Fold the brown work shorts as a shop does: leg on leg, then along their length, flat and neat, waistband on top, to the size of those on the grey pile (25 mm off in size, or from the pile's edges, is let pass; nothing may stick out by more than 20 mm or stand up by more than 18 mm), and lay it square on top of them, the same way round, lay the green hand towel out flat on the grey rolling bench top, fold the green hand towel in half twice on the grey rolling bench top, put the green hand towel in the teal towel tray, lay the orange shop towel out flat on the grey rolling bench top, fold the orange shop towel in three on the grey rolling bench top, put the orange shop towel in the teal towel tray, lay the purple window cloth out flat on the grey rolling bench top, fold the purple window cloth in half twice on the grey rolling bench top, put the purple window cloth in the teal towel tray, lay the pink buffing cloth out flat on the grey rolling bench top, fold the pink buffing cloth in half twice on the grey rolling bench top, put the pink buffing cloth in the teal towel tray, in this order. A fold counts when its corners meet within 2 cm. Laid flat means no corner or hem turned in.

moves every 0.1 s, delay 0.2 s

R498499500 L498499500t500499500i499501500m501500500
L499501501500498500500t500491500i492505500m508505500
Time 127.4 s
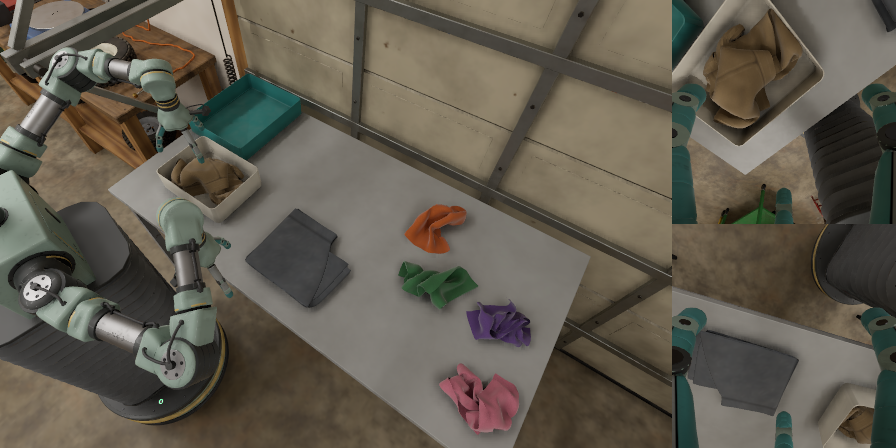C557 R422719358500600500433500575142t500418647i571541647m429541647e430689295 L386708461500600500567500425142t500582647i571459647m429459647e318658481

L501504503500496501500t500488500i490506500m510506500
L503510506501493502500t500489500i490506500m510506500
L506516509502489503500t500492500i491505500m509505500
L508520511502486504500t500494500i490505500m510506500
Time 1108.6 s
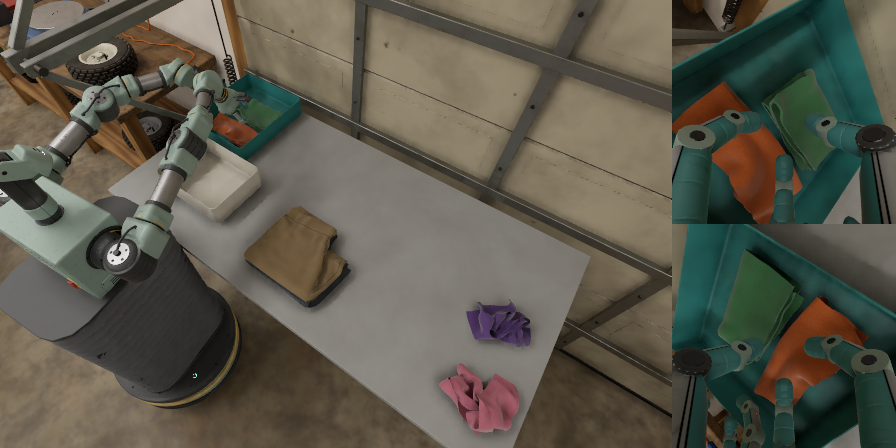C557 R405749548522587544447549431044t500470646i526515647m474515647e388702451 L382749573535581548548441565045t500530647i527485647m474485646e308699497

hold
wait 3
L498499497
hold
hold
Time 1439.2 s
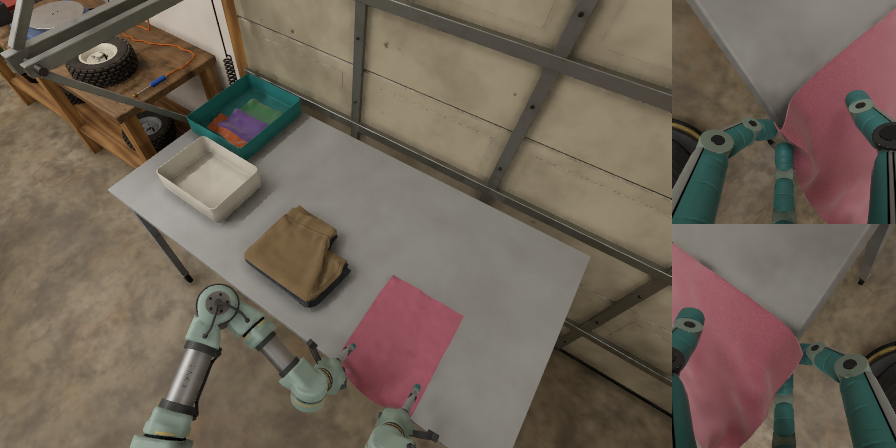C557 R546782284529587540449549430060t500417646i513508647m487508646e575691226 L504782314529587540551450570049t500566651i514492647m486492647e433707328

Lt500489501
Lt500489501
Lt500489500
Lt500489500
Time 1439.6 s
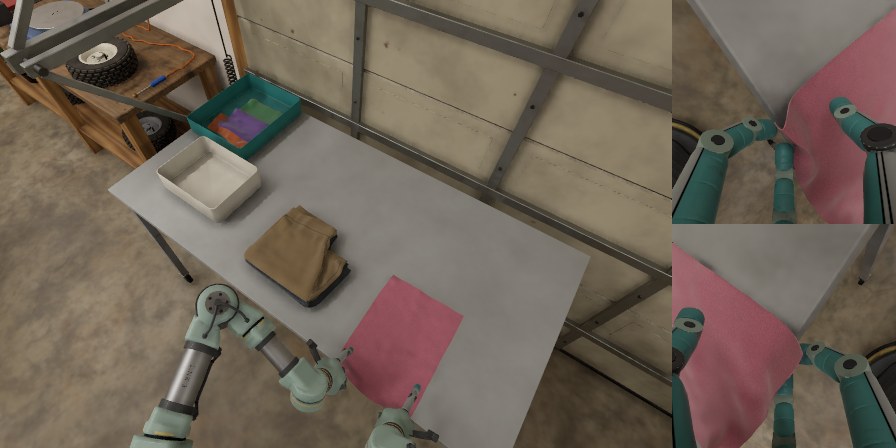C557 R546782284529587540449549430060t500417646i513508647m487508646e575691226 L504782314529587540551450570040t500552653i514492647m486492647e433707328

Lt500489499
Lt500489499
Rt500503500 Lt500489499
Rt500510503 Lt500490499
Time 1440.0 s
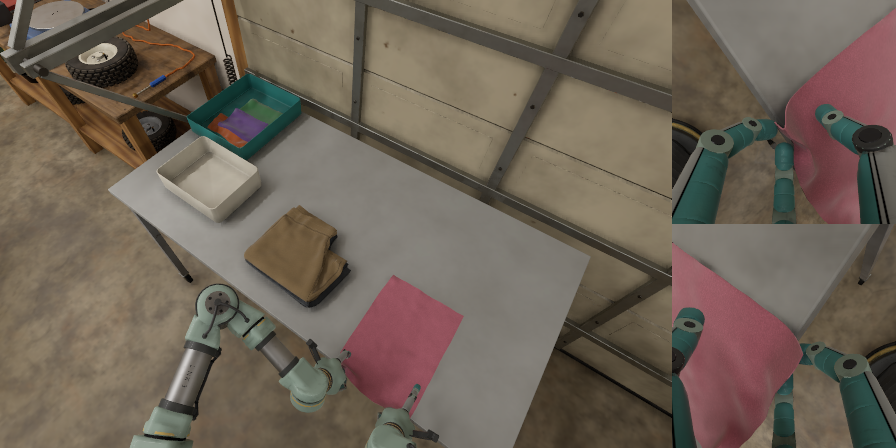C557 R546782284529587540449549430060t500417646i513508647m487508646e575691226 L504782314529587540551450570031t500538652i514492647m486492647e433707328

Rt500510503 Lt500491499
Rt500510503 Lt500491498
Rt500511502 Lt500492498
Rt500511502 Lt500493499
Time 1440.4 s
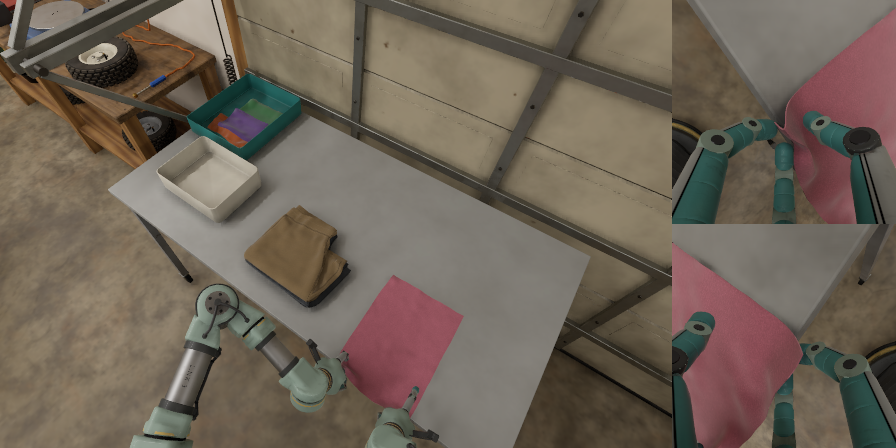C557 R546782284529587540449549430053t500428649i513508647m487508646e575691226 L504782314529587540551450570023t500526651i514492647m486492647e433707328

Rt500511502 Lt500494499
Rt500511501 Lt500494499
Rt500511501 Lt500493498
Rt500511500 Lt500493498
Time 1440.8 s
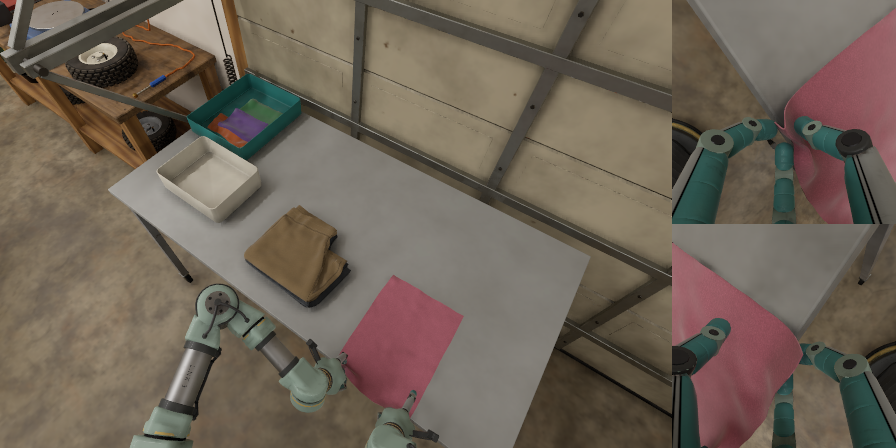C557 R546782284529587540449549430044t500441651i513508647m487508646e575691226 L504782314529587540551450570017t500518649i514492647m486492647e433707328

Rt500510500 Lt500494498
Rt500509500 Lt500495499
Rt500508500
Rt500507500
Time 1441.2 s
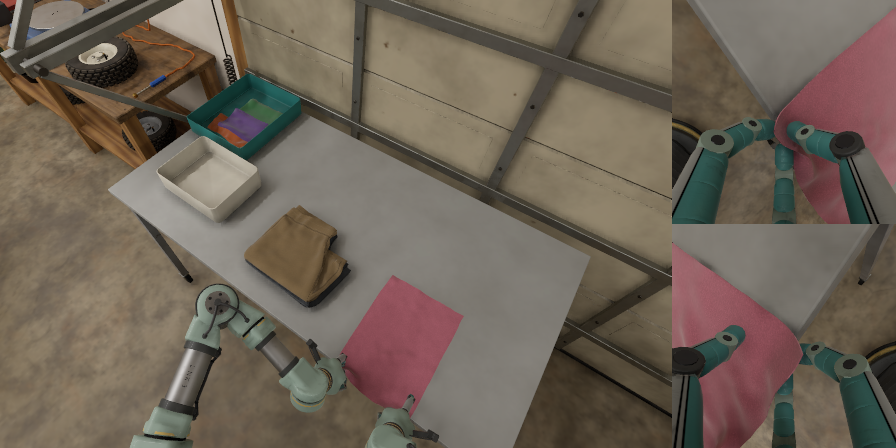C557 R546782284529587540449549430035t500454651i513508647m487508646e575691226 L504782314529587540551450570012t500510647i514492647m486492647e433707328

Rt500507500
Rt500506500
Rt500506500
Rt500519495i496498500m503498500 Lt500495500i496502500m504502500
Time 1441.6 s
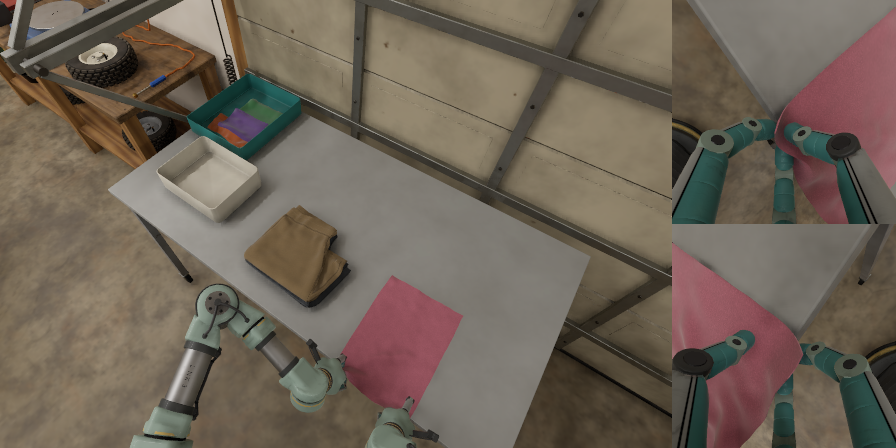C557 R546782284529587540449549430030t500463651i513508647m487508646e575691226 L504782314529587540551450570011t500509647i514492647m486492647e433707328

Rt500520495m504498500 Lt500494500m505503500
Rt500516496i496497500m504498500 Lt500494500i495502500m505503500
Rt500508499i495497500m504498500 Lt500494499i495503500m506504499
Rt500505500m504497500 Lt500496498i494504499m507504498
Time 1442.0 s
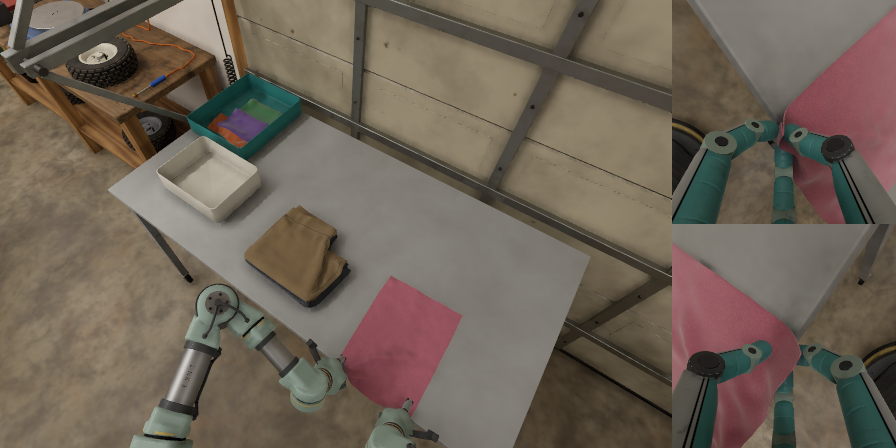C557 R546782284529587540449549430013t500481647i511506647m489506647e575691226 L504782314529587540551450570006t500506648i512493647m489493648e433707328

Rt500505500i495497500m504497500 Li493505499m505504499
Rt500505500i495497500m505497500 Lt500493497i495504497m506504497
Rt500505500i495497500m505497500 Lt500489495i491506494m510506494
Rt500507499i494496499m506496499 Lt500485493i486508491m514508491
